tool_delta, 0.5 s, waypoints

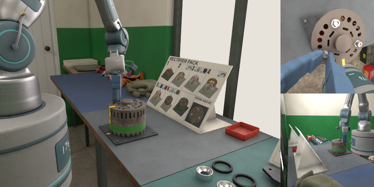R -97 268 869, -1 97 -26, 0 -26 -97, 12. Camera 399, 0 27 96, 100 0 0

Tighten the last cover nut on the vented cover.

R498497500500488543497
